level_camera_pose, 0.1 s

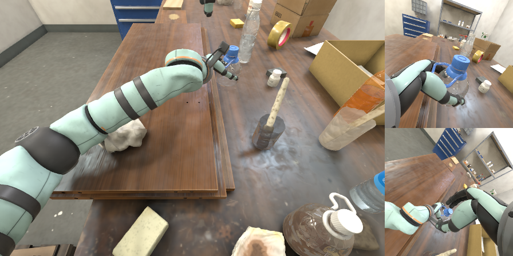R 24 76 324, 0 100 0, -1 0 100, 46, tips 12 10 104, 18 69 105, 4 69 105. L 108 270 445, 83 50 24, 28 -1 -96, 62, tips 13 -2 105, 17 -77 106, 4 -78 105. Camera 383, 0 77 64, 100 -1 0
R506519331500600500499500600046t500500500i500500500m500500500 L527568361583550524528499404062t500500500i500500500m500500500

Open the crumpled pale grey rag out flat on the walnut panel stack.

R506519331500600500500500600046 L536568367583550525529500404048t502463494i499525498m500512499
